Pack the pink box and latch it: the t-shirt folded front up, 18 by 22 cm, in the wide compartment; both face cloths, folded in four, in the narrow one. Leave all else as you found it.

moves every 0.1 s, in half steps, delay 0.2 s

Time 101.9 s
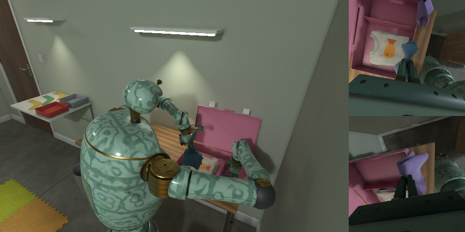C528 R581692432501599515454513412007e569627355 L529668464535593494451513414007e476619530

R530544554505500496500
R528542553508500495500
R528538553508502495500
R529534556508502495500
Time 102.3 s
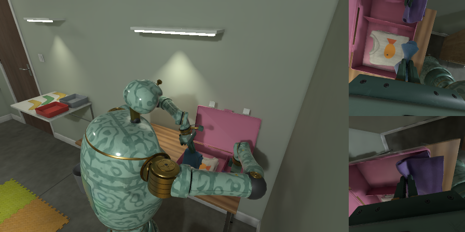C528 R587702444502599516454515412007e569633369 L529668464535594494451513414007e476619530

R531528557510500495500
R531520557511500493500
R531510557511500493500
R531504557511500493500
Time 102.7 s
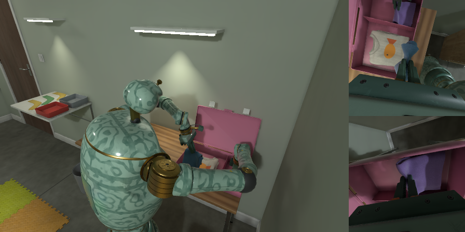C528 R594710456504598521454520413007e566639381 L529668464535594494451513414007e476619530

R531500557511500493500
R530498554511500493500
R524498545509500494500
R518498535506500494515
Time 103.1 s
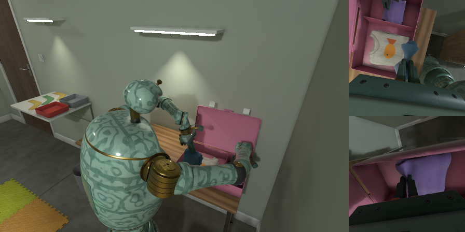C528 R600712468508596528455529415007e561642394 L529668464535594494451513414007e476619530

R512498522505500496504
R509498512504500498506
R506500509
R503496507
